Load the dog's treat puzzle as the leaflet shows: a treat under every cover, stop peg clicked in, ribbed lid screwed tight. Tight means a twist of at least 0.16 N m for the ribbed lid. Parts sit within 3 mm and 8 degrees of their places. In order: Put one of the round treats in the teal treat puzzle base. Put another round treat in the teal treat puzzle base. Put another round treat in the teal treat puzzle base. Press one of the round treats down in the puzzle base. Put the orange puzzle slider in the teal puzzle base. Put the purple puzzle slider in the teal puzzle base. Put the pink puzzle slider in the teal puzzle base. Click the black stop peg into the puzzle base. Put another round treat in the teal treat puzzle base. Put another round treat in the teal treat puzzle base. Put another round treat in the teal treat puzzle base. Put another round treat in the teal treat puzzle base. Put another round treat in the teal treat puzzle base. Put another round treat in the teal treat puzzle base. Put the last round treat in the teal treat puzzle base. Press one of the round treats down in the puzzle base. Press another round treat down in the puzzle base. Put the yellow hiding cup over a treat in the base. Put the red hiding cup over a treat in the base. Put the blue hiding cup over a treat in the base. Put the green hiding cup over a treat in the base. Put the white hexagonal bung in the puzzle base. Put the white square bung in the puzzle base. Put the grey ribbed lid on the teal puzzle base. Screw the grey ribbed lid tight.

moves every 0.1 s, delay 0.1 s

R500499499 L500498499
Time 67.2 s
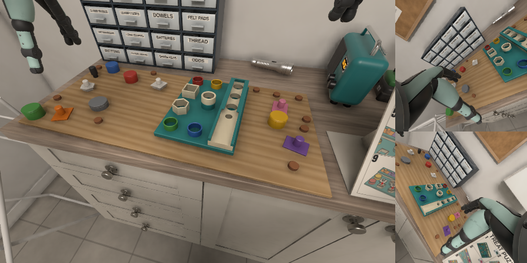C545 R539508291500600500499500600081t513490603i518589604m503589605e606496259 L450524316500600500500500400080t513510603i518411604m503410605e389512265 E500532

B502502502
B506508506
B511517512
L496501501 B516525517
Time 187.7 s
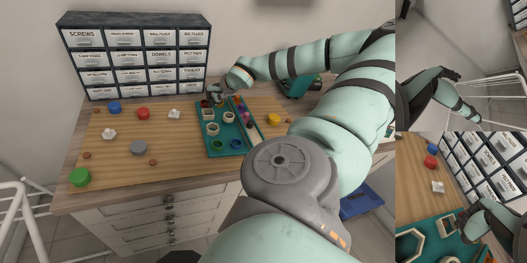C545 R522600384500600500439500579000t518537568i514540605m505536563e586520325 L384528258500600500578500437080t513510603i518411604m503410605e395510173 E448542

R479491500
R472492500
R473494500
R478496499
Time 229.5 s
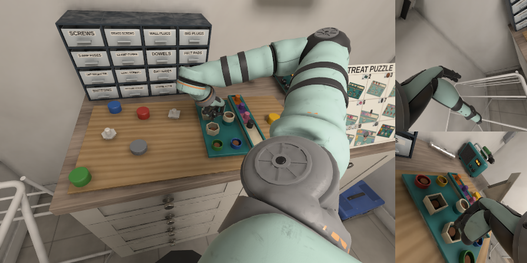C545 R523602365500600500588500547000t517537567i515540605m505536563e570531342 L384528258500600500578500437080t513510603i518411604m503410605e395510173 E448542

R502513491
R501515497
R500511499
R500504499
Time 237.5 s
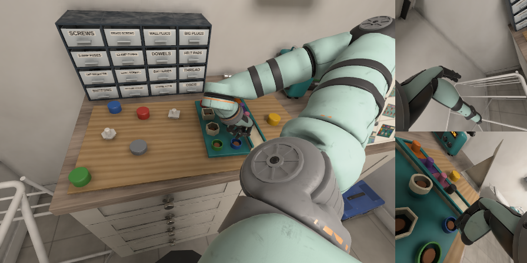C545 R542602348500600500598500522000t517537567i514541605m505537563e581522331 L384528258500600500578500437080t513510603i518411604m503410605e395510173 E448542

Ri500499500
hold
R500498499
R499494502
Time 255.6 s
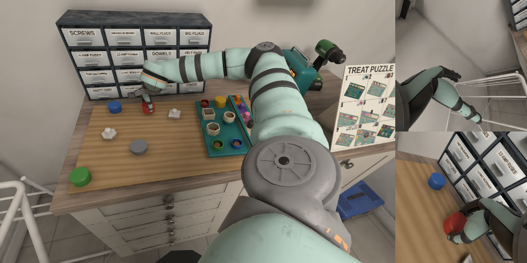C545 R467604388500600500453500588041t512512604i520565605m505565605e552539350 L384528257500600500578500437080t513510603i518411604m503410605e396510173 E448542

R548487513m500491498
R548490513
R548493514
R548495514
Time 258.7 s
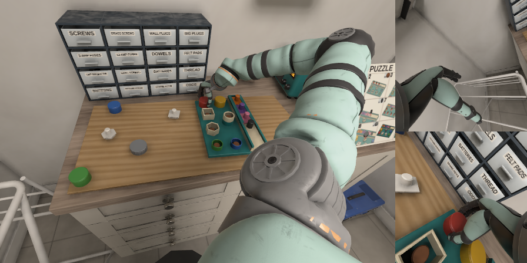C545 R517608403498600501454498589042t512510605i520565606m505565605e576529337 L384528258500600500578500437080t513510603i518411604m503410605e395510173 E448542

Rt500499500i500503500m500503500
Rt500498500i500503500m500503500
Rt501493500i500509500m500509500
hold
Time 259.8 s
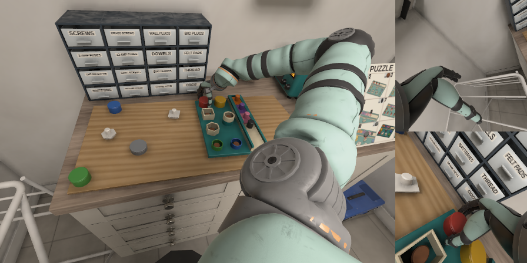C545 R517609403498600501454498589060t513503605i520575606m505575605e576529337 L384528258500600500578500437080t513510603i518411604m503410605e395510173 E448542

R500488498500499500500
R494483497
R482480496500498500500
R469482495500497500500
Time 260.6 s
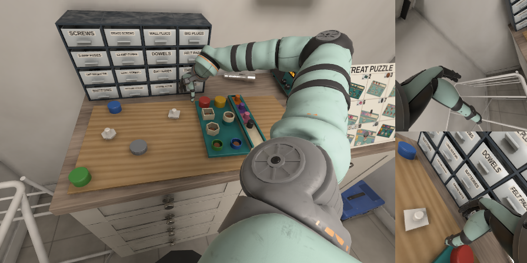C545 R494600400498600500449499586060t513503605i520575606m505575605e568532343 L384528258500600500578500437080t513510603i518411604m503410605e395510173 E448542

R453498492501498500500
R453498492501497500500
R453498491
R454499492500498500500
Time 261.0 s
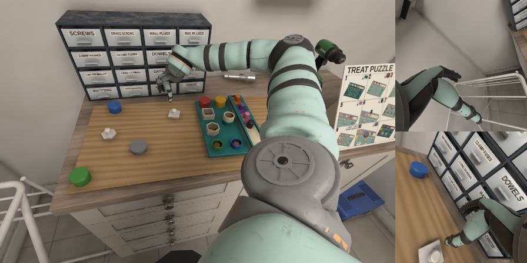C545 R473600397498600500446499584060t513503605i520575606m505575605e554538349 L384528258499600500578500437080t513510603i518411604m503410605e395510173 E448542

R454501493500497499500
R453501492
R453501492501498500500
R454503492501497500500
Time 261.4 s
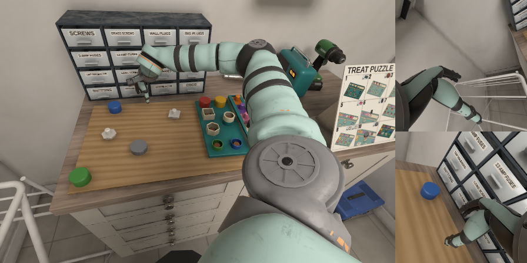C545 R452601394500600499443501582060t513503605i520575606m505575605e536542352 L384528258500600500578500437080t513510603i518411604m503410605e396510173 E448542

R454504492
R457505493501498501500
R463507494501497501500
R473508495
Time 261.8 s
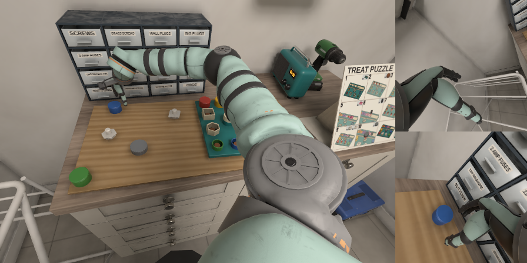C545 R433604391500600499440501580060t513503605i520575606m505575605e518547350 L384528257500600500578500437080t513510603i518411604m503410605e396510173 E448542

R485508497501499500500
R495505499
R500501499
hold
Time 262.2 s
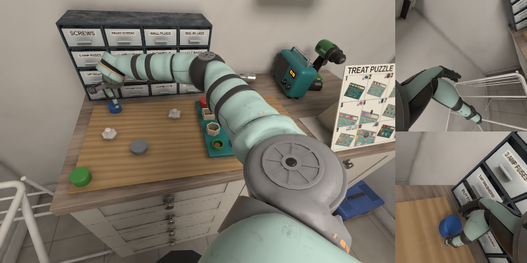C545 R428607391500600500439500579060t513503605i520575606m505575605e513549349 L384528257500600500578500437080t513510603i518411604m503410605e396510173 E448542

hold
hold
R500509500t500505500i500495500m500494500
R500517501t500510500i500490500m500489500
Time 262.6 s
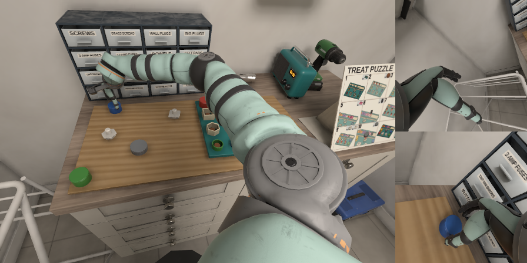C545 R428609391500600500439500579058t513504605i520575606m505574605e512550349 L384528257500600500578500437080t513510603i518411604m503410605e396510173 E448542

R500511500t500511500i500489500m500489500
Rt500502500i499500500m500499500
R501499499t500507499i499498499m500497499
R502498499t501513498i499496499m500494498
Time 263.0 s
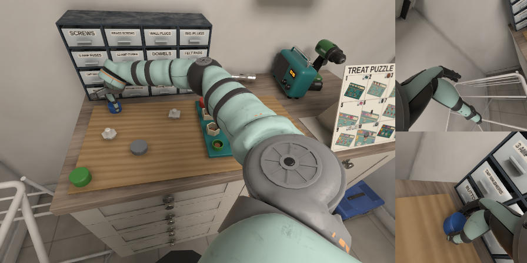C545 R428612391500600500439500579044t513511605i520568606m505567605e512552349 L384528257500600500578500437080t513510603i518411604m503410605e396510173 E448542

R506496497t501516497i500492499m500492498
R512493494500499500500
R525490490500498500500t500516497i500491499m500490498
R537488487500498500500i499491499
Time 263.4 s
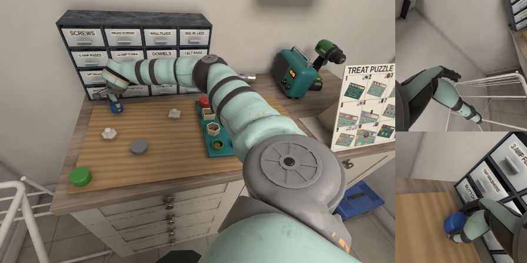C545 R432611389500600500438500579041t513513604i520567605m505567605e515551350 L384528257500600500578500437080t513510603i518411604m503410605e396510173 E448542

R544488484499498500500
R548488482499498500500
R549489481499498500500
R549490481499498500500
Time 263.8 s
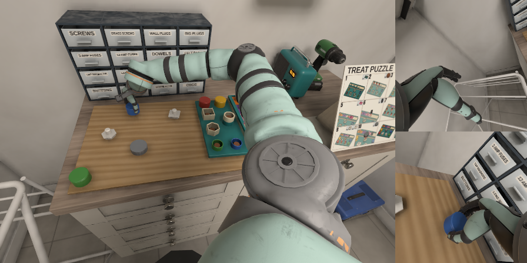C545 R454606381499600501435499576040t513513604i520566605m505566605e541542352 L384528257500600500578500437080t513510603i518411604m503410605e396510173 E448542

R549491481499498499500
R549491481499498499500
R550491482499498499500
R550491483499498499500
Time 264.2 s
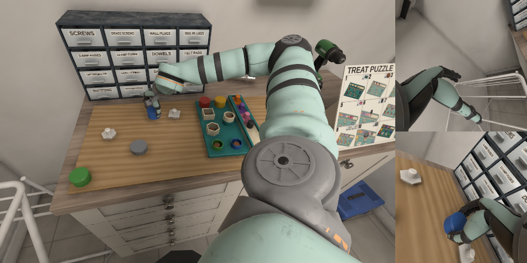C545 R475602374499600501433499574040t513513604i520566605m505566605e562534346 L384528258500600500578500437080t513510603i518411604m503410605e396510173 E448542

R550491485499498500500
R551492488499498500500
R552493493499498499500
R552493497499498499500
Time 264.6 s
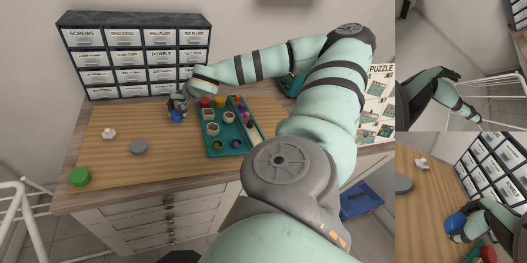C545 R498600369499600501431499572040t513513604i520566605m505566605e579524333 L384528258500600500578500437080t513510603i518411604m503410605e395510173 E448542

R552494495
R550495490500498500500e525481462
R547497481e522483461
R544498473499498499500e517481459
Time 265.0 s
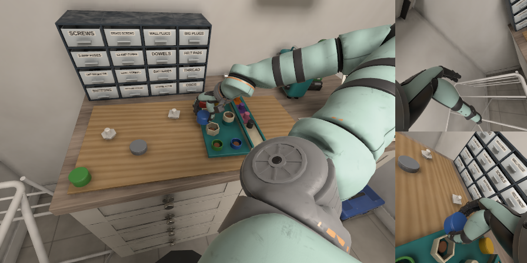C545 R519598364499600501429499571040t513513604i520566605m505566605e590515316 L384528258500600500578500437080t513510603i518411604m503410605e395510173 E448542

R543499469499498499500e512479458
R542502469499498500500e502473462
R537504474500498500500e486467477
R529508481499498500500e468463498
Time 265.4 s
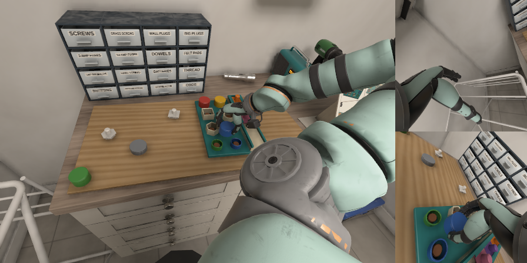C545 R537599352499600501427499568040t513513604i520566605m505566605e591503301 L384528258500600500578500437080t513510603i518411604m503410605e395510174 E448542

R518509488499498499500e470475510
R509508494e486492509
R505504497e497499504
hold
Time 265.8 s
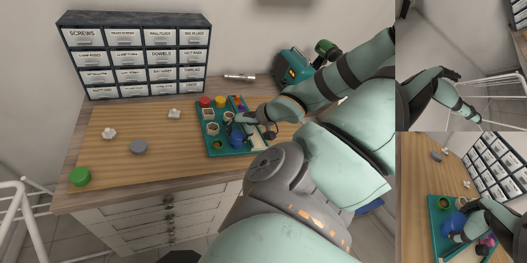C545 R543603349500600500426500567040t513513604i520566605m505566605e584497303 L384528258500600500578500437080t513510603i518411604m503410605e395510173 E448542

hold
hold
R500500499501500501500e480491513
R501505498503500501500e463486525
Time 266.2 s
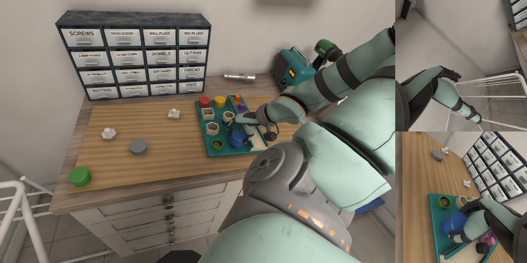C545 R543603349499600501426499567040t513513604i520566605m505566605e579495306 L384528258499600500578500437080t513510603i518411604m503410605e395510174 E448542

R501508499e474496523
R500509499e492504515
R501508498e495505512
R502506498e492504512
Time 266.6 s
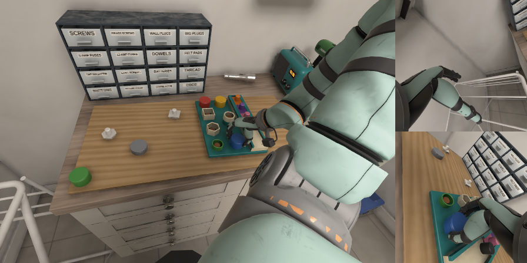C545 R543607348499600502426498567040t513513604i520565605m505566605e573495313 L384528258500600500578500437080t513510603i518411604m503410605e395510173 E448542

R501502499e495502508
Re499501503
R500499499
hold
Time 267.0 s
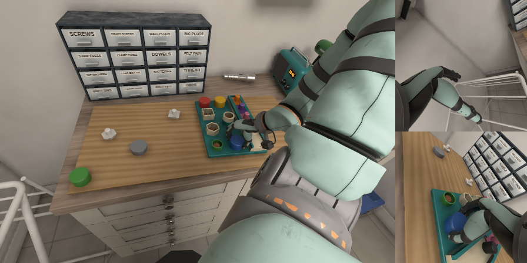C545 R543609348499600502426498567040t513513604i520565605m505566605e571495316 L384528258500600500578500437080t513510603i518411604m503410605e395510173 E448542

Rt501512499i499495500m500493499
Rt500504500i500498500m500498500
Rt500499500i500501500m500501500
Rt500499500i500501500m500501500
Rt500498500i500502500m500502500
Rt500498500i500502500m500502500
Rt500494500i500506500m500506500
Rt500490500i500511500m500511500
R500498499m500509500
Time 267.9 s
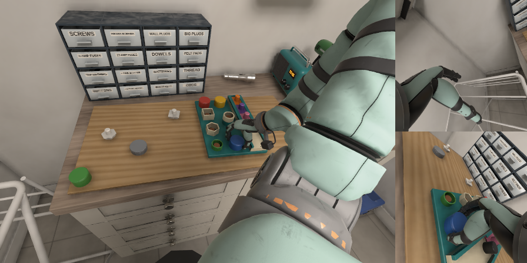C545 R543609348499600502426498567051t513508604i520571605m505571605e571496315 L384528258500600500578500437080t513510603i518411604m503410605e395510173 E448542

hold
hold
hold
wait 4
R500496499
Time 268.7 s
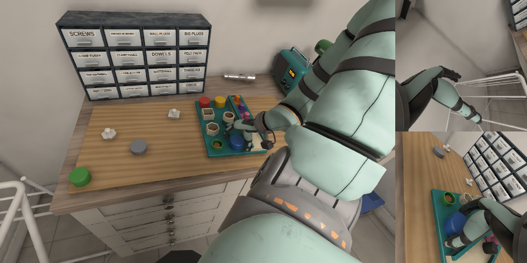C545 R543609348499600502426498567066t513500604i520578605m505578605e571495315 L384528258500600500578500437080t513510603i518411604m503410605e395510173 E448542

R497488499499500500500
R493481498497499500500e504490480
R491481497497496501500e518497476
R490485496498493503500e529507478
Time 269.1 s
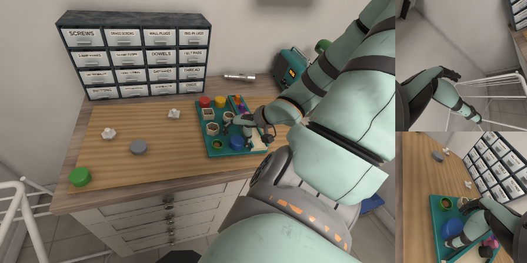C545 R540602348499600499424499565066t513500604i520578605m505578605e574492308 L384528258500600500578500437080t513510603i518411604m503410605e395510173 E448542

R490488498500491503500e533514481
R487488500501491503500e521511490
R482487500500491503500e504502499
R476488499499492503500
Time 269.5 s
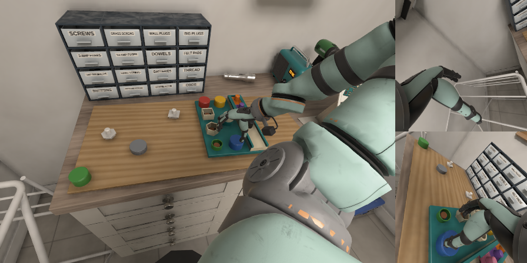C545 R533597348494600499416496554066t513500604i520578605m505578605e582496303 L384528258499600500578500437080t513510603i518411604m503410605e395510173 E448542

R472489499500493502500
R469490499500495502500
R467491498500497502500
R464494498
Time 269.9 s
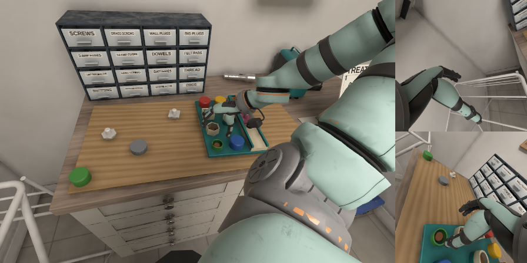C545 R520593348492600498412494548066t513500604i520578605m505578605e579495307 L384528258500600500578500437080t513510603i518411604m503410605e395510173 E448542

R462497499
R459500498500501501500
R455502497500502500500
R453505496500503500500
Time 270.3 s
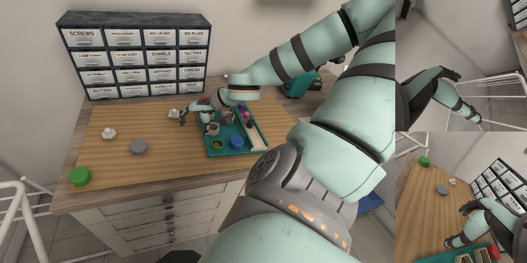C545 R501594347492600498413494549066t513500604i520578605m505578605e576502320 L384528258499600500578500437080t513510603i518411604m503410605e395510173 E448542

R452507494501505500500
R454507493501506500500
R457507491500507500500e492606546
R456509487500508499500e467601538 Le499502501
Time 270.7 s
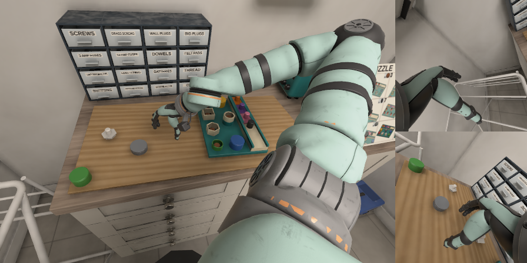C545 R483597345493600498417495555066t513500604i520578605m505578605e577525336 L384528258500600500578500437080t513510603i518411604m503410605e395510173 E448542

R451510482501509498500
R451509478501509498500
R453508475500509498500e431517516
R456507473500510498500e429476514
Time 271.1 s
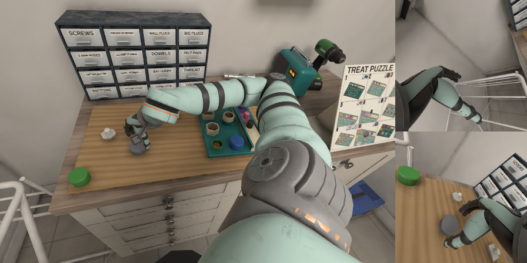C545 R460602336496600498427499568066t513500604i520578605m505578605e548559350 L384528258500600500578500437080t513510603i518411604m503410605e395510173 E448542

R460506473501511499500e425458506
R463505475501513499500e426466496
R464503474501514498500e430480489
R466502473500515499500e433486481
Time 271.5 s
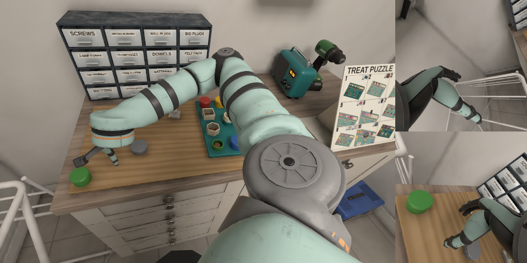C545 R442606325499600500441499581066t513500604i520578605m505578605e516545350 L384528258500600500578500437080t513510603i518411604m503410605e395510173 E448542

R470502474500515499500e441485477
R475500476500516499500e450486475
R480499480500517500500e459489475
R487499485500514500500e470492479
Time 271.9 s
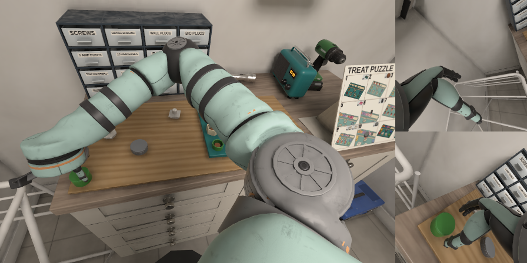C545 R430607315500600500464500593066t513500604i520578605m505578605e493539340 L384528257500600500578500437080t513510603i518411604m503410605e396510173 E448542

R495499493500507500500
hold
hold
hold
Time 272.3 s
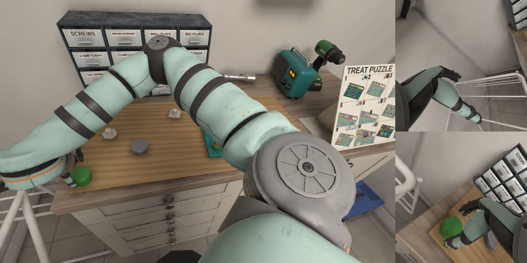C545 R429607314500600500470500595066t513500604i520578605m505578605e489538337 L384528258500600500578500437080t513510603i518411604m503410605e396510173 E448542

hold
hold
hold
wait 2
R502509500t500505500i500496500m500496500e498503499
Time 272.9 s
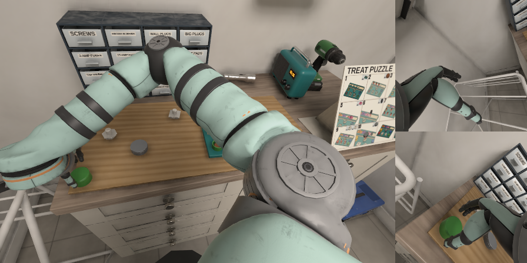C545 R429607314500600500470500595066t513500604i520578605m505578605e490538337 L384528258500600500578500437080t513510603i518411604m503410605e396510173 E448542

R503517500t500510500i500490500m500490500e495505497
R503512500t500512500i500488500m500488500e497503498
Rt500512500i500489500m501488500
Rt500504500i500499500m500498500
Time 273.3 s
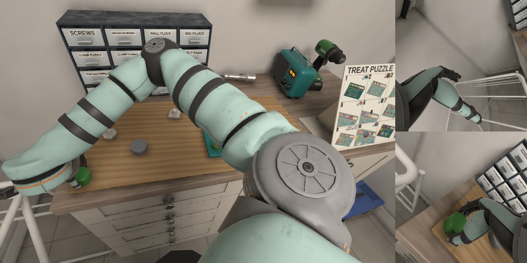C545 R429612314500600500470500595044t513511605i520567605m505567605e489539336 L384528258500600500578500437080t513510603i518411604m503410605e396510173 E448542

R502498500500501500500t500509499i500497500m500497499
R505494501500504500500t501515498i499494499m500494498e499494499
R509490503500508500500t501515498i499492499e500485498
R517488506500513500500t501516497i499490499m500490498e502480498
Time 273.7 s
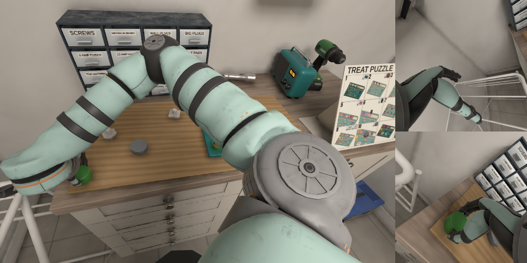C545 R431611314500600500474500597041t513513604i520567605m505567605e488537336 L384528257500600500578500437080t513510603i518411604m503410605e396510173 E448542

R525487509500517500500e507480501
R529489510500518500500t501516497
R529490512500519500500
R528492515500519499500
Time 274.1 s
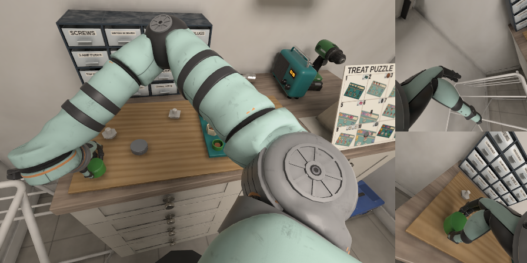C545 R443606319499600500503500600040t513513604i520566606m505566605e493529338 L384528257500600500578500437080t513510603i518411604m503410605e396510173 E448542

R526492517500519499500
R523493520500519499500
R521493523500519499500
R520494524500519500500
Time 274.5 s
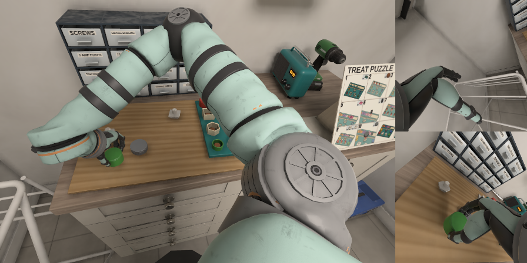C545 R453603328500600500531500595040t513513604i520566606m505566605e501527342 L384528257500600500578500437080t513510603i518411604m503410605e396510173 E448542

R518495525501518500500
R518495525501518499500
R518495525500519499500
R520495524500519500500
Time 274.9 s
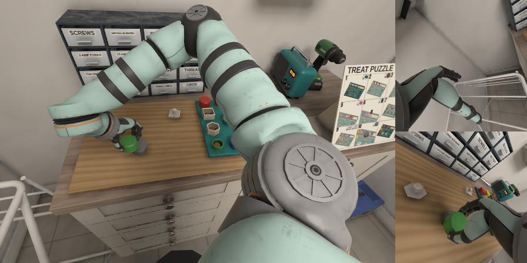C545 R460601339500600500557500582040t513513604i520566606m505566605e509526345 L384528257500600500578500437080t513510603i518411604m503410605e396510173 E448542

R522496522501518500500
R523496520501518500500e519503507
R525497518500518500500e520505507
R528497513500518500500
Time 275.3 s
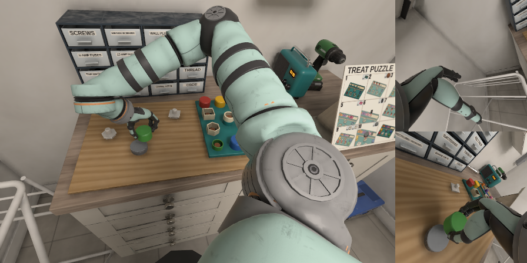C545 R469600347500600500576500566040t513513604i520566606m505566605e515527347 L384528257500600500578500437080t513510603i518411604m503410605e396510173 E448542

R530497508500519499500
R531497504500519499500
R531497502500518500500
R531498500500518500500
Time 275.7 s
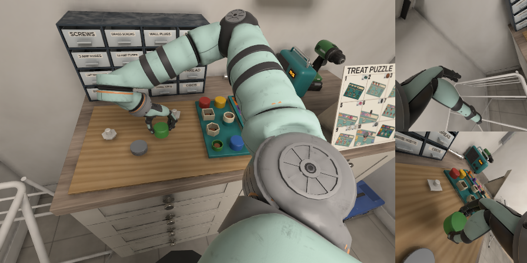C545 R483600351500600500592501538040t513513604i520566606m505566605e529528350 L384529258500600500578500437080t513510603i518411604m503410605e395510173 E448542

R531498499500519499500
R531498497500518499500
R531498496500518500500
R531498495500519500500
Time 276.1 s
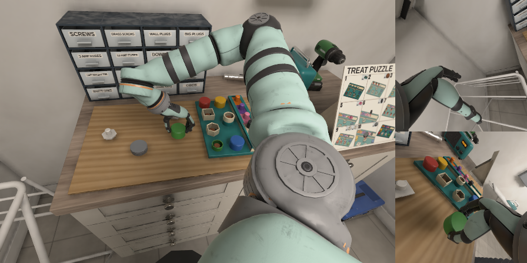C545 R495600350500600500599500514040t513513604i520566606m505566605e537528350 L384528258500600500578500437080t513510603i518411604m503410605e395510173 E448542

R531498494500519499500
R531499493500518499500
R531499493500518500500
R531500494500519500500
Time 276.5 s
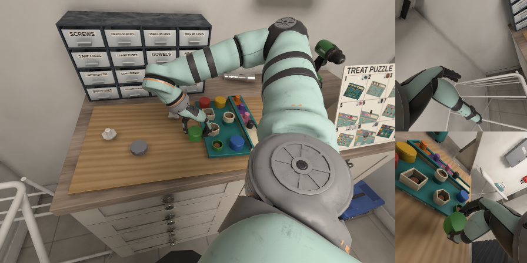C545 R511600348500600501598501482040t513513604i520566606m505566605e554529348 L384528258500600500578500437080t513510603i518411604m503410605e395510173 E448542

R531500495499518499500
R530502496499518499500
R528504498500517500500
R521505499500512500500
